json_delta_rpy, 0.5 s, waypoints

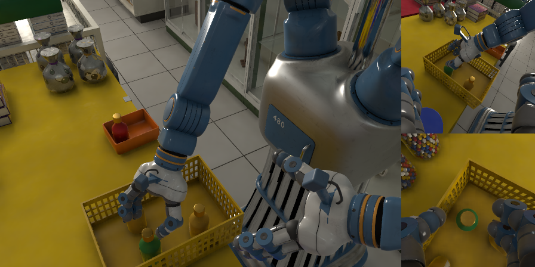R 617 92 148, 57 29 -77, 46 -89 0, 50, tips 0 -37 116, 16 36 117, -16 35 118. L 482 264 325, 41 -81 -42, -77 -55 31, 115, tips 0 72 116, 15 -71 117, -15 -71 117. Camera 705 465 726, -35 -63 -69, -87 49 0

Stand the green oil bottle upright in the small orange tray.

{"right": {"position": {"x": 0.5, "y": 1.3, "z": -41.7}, "grip": 0.29, "thumb": {"thumb_x": 0.0, "thumb_y": 7.9, "thumb_z": -1.0}, "index": {"index_x": 0.0, "index_y": -7.6, "index_z": -1.0}, "middle": {"middle_x": 0.0, "middle_y": -9.5, "middle_z": -0.9}}, "left": {"position": {"x": 0.2, "y": 0.1, "z": -0.2}}}
